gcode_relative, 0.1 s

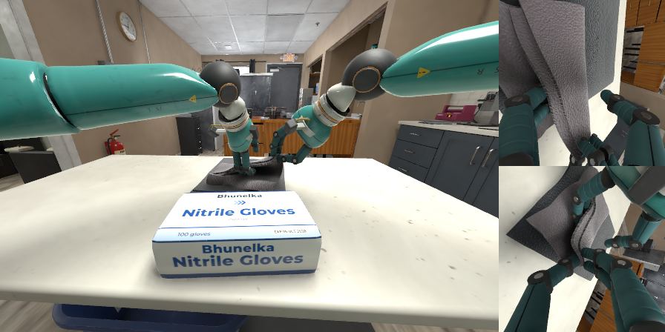R 628 -53 949, 53 48 -70, 51 48 72, 2, tips 0 -11 147, 12 6 147, -12 9 148. L 659 20 924, 62 -22 -76, 72 -24 66, 56, tips 0 37 145, 12 -36 147, -12 -36 146. Head 3 20. Camera 201 5 1069, 94 5 -34, 5 -100 0

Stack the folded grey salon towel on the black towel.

T1 G91 G1 X0.0 Y0.0 Z0.0 A0.0 B0.0 C0.0 S0.0
T2 G91 G1 X1.2 Y5.1 Z1.1 A-0.1 B0.2 C0.5 S56.3
